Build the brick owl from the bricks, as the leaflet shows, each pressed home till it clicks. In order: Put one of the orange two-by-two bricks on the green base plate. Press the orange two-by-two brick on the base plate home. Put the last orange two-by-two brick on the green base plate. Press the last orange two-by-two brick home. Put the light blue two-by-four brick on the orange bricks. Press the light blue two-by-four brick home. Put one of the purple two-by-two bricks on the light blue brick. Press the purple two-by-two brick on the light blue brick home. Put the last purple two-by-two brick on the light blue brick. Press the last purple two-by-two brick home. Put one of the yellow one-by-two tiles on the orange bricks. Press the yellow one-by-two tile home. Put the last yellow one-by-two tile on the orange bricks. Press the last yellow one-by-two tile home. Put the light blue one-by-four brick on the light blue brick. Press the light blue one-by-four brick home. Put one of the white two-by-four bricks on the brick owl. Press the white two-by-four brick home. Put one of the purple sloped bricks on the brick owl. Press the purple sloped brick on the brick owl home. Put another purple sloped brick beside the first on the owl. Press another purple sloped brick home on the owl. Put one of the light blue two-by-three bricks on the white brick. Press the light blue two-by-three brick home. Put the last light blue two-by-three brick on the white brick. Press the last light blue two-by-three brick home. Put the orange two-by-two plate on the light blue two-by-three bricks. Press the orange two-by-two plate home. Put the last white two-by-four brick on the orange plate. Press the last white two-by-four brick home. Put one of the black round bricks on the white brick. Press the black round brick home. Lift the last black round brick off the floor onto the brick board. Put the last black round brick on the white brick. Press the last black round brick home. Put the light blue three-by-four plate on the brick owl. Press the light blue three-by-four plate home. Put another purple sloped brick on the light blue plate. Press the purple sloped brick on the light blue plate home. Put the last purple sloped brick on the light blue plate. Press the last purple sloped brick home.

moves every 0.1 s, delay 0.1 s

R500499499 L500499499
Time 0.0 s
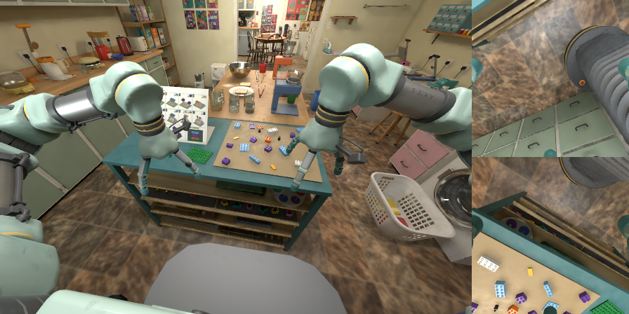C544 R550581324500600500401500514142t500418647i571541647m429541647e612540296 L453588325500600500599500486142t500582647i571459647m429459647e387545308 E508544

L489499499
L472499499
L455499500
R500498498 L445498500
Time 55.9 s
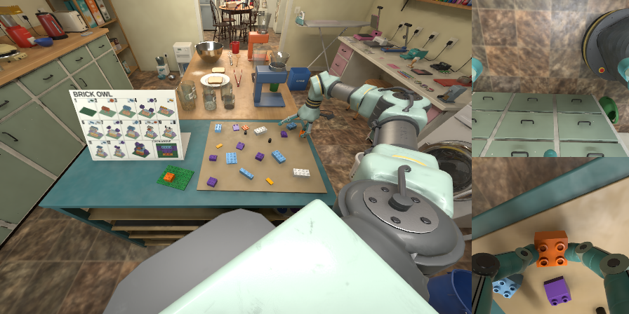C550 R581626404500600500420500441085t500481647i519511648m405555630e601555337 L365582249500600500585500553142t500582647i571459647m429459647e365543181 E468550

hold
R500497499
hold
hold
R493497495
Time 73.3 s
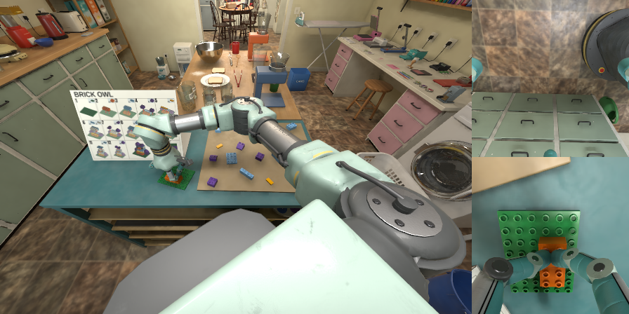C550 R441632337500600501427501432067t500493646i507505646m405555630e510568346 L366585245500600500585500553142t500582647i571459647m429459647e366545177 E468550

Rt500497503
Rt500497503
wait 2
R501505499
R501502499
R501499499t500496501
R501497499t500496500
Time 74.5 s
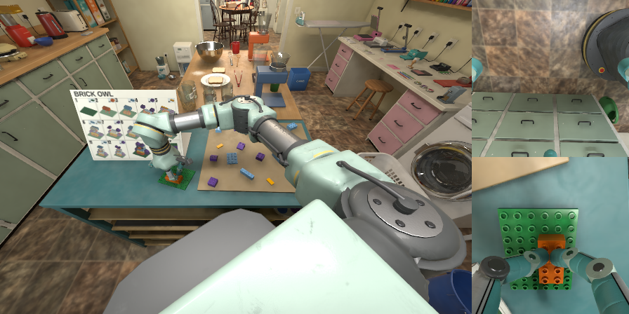C550 R440628341500600500427500432069t500490646i507504647m405555630e510564350 L365583249500600500585500553142t500582647i571459647m429459647e366543181 E468550

R493479502
R491478503t500501500
R491478503
R491479502
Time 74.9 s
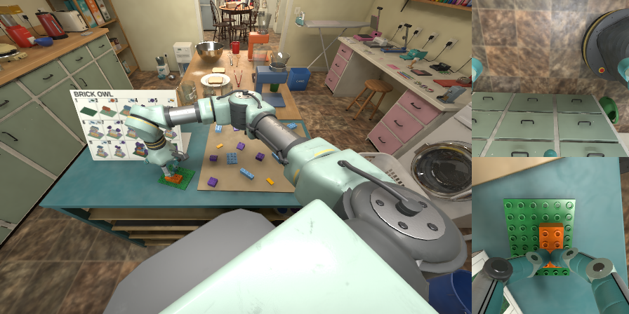C550 R438624338500600500427500432068t500491647i507504647m405555630e508562345 L366585245500600500585500553142t500582647i571459647m429459647e366545177 E468550

R494484501
R498490500
hold
hold
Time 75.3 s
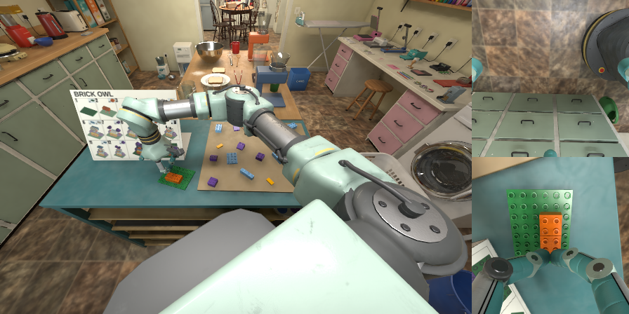C550 R436620338500600500427500432068t500491647i507504647m405555630e507559345 L366585245500600500585500553142t500582647i571459647m429459647e366545177 E468550

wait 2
Rt500492499i507504500
Rt500491499
Rt500489500i506504500
Rt500486501i508505500
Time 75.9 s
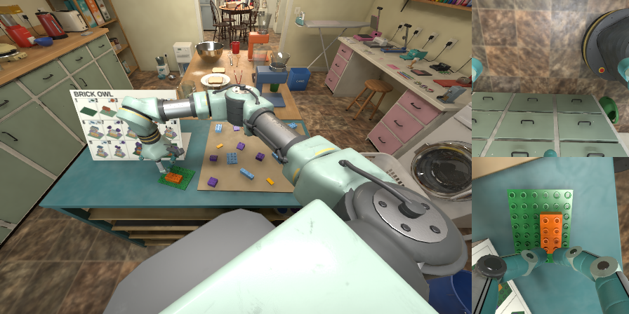C550 R436620338500600500427500432077t500484646i512507646m405555630e507559345 L366585245500600500585500553142t500582647i571459647m429459647e366545177 E468550

Rt500484502i508505501
Rt500484501i509505501
Rt500483500i510506501
Rt500484500i510506501
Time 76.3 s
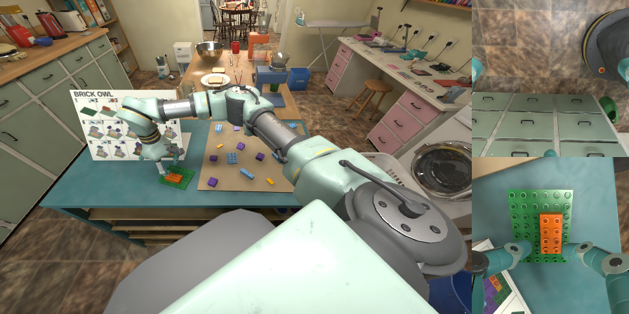C550 R436620338500600500427500432098t500464648i522513647m405555630e507559345 L366585245500600500585500553142t500582647i571459647m429459647e366545177 E468550

Rt500484499i511506501
Ri511506500
Ri510506500
Ri510506499
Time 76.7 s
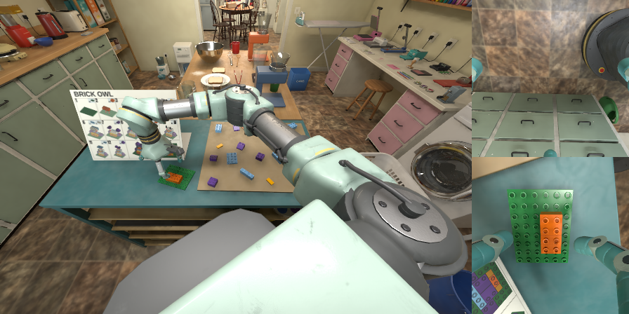C550 R436620338500600500427500432119t500447647i535520648m405555630e507559345 L366585245500600500585500553142t500582647i571459647m429459647e366545177 E468550

Ri510506499
Ri508505499
R502499500t500502499i505503499
R508499501500499500500t500503499
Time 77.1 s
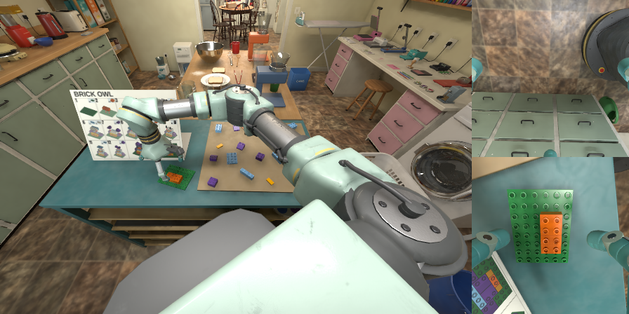C550 R436620338500600500427500432128t500446647i545526647m405555630e507559345 L366585245500600500585500553142t500582647i571459647m429459647e366545177 E468550

R516498503500497500500t500503499
R526498505500495500500
R534498507500494500500t500502500
R542499509500492500500t500501500
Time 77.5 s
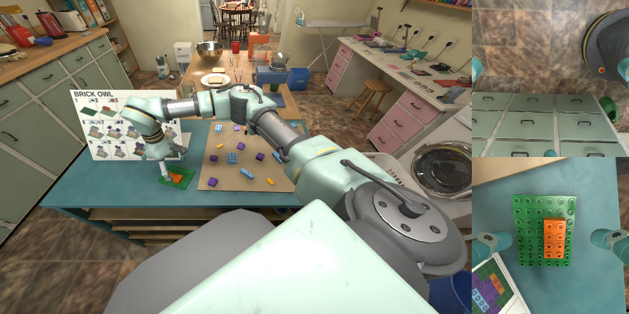C550 R441620339500600500429500430127t500449646i547527647m405555630e513559347 L366585245500600500585500553142t500582647i571459647m429459647e366545177 E468550

R549498511500490500500
R554498512500489500500
R557497512500489500500
R558498512499489500500
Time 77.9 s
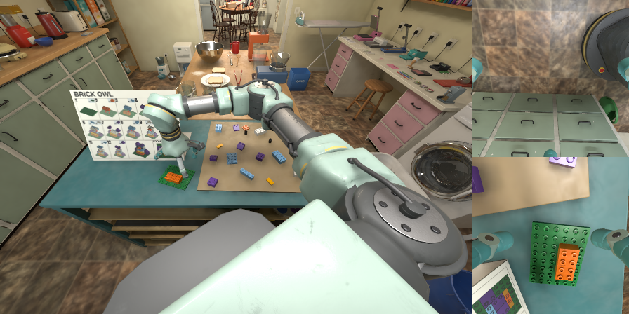C550 R455620343500600501437500423127t500450646i547527647m405555630e528558352 L366585245500600500585500553142t500582647i571459647m429459647e366545177 E468550

R558498512499488500500
R558499512500488500500
R558498513500488500500
R558498513500489499500
